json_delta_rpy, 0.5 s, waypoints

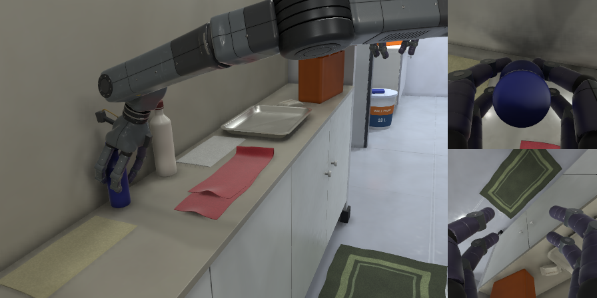R 644 -39 1124, 0 0 -100, 0 100 0, 79, tips 22 -49 176, 22 49 176, -22 49 176, -22 -49 176. L 497 892 920, 26 35 -90, 81 -59 0, 27, tips 23 22 175, 22 -24 176, -22 -27 176, -22 26 176. Camera -434 884 1320, 89 -26 -36, -31 -95 -7

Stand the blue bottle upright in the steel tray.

{"right": {"position": {"x": 0.2, "y": 0.6, "z": -0.2}, "grip": 0.53, "thumb": {"thumb_x": 0.0, "thumb_y": -0.3, "thumb_z": 0.0}, "index": {"index_x": 0.0, "index_y": 0.5, "index_z": -0.3}, "middle": {"middle_x": 0.0, "middle_y": 0.5, "middle_z": -0.3}, "ring": {"ring_x": 0.0, "ring_y": -0.5, "ring_z": -0.3}}, "left": {"position": {"x": -4.6, "y": -30.1, "z": 50.6}, "grip": 0.08, "thumb": {"thumb_x": -1.0, "thumb_y": -14.1, "thumb_z": -5.0}, "index": {"index_x": 0.0, "index_y": 20.1, "index_z": -7.1}, "middle": {"middle_x": 0.0, "middle_y": 23.0, "middle_z": -8.0}, "ring": {"ring_x": 0.0, "ring_y": -22.0, "ring_z": -8.0}}}
